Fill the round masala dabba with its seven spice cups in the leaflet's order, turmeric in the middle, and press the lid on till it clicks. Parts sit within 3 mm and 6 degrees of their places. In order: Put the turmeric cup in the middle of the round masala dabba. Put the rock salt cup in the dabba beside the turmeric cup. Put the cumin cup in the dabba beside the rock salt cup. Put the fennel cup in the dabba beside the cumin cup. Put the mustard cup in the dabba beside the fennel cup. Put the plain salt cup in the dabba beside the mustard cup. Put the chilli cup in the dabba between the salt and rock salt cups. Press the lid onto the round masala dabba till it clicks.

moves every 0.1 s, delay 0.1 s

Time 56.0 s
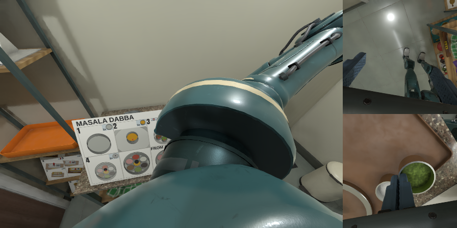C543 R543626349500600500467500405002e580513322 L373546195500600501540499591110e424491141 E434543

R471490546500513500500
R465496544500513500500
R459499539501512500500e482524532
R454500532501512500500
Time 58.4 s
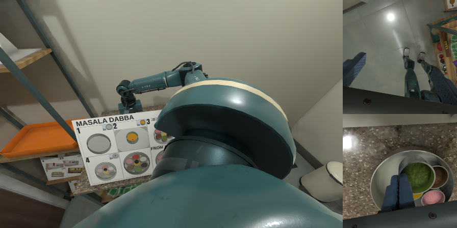C543 R447627370500600500407500463002e519552360 L373546195500600501540499591110e424491141 E434543

Re496487502
R500499501e495486502
Re497488501
R500499501501500500500e496488501
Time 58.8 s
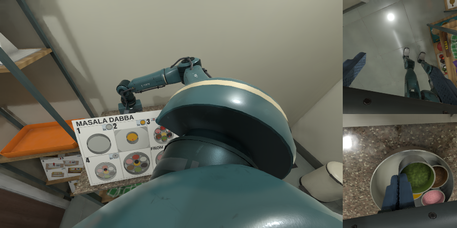C543 R447627370500600500407500463002e517547361 L373547195500600501540499591110e424492141 E434543

Re496486501
Re495487501
Re493487501
R501499501e494487501
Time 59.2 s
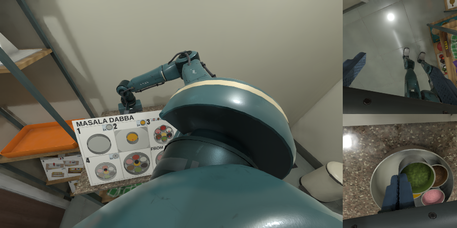C543 R447627370500600500407500463002e515541361 L373547195500600501540499591110e424492141 E434543

Re496491501
hold
hold
hold
R500501499
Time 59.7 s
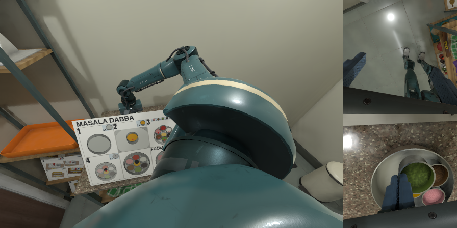C543 R447627370500600500407500463002e514539361 L373547195500600501540499591110e424492141 E434543

R500502498
R500505498
R501509499
R501514500
